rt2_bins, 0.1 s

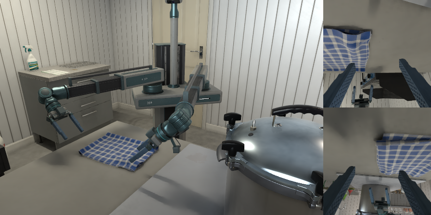R 498 -627 105, 53 54 -65, -71 70 1, 80. L 731 -350 100, -30 -67 -68, 91 -42 1, 80. Camera 1536 -403 597, -92 18 -35, 20 98 -1

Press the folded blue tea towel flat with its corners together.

0 129 128 136 128 128 128 1 128 128 136 128 128 128 0
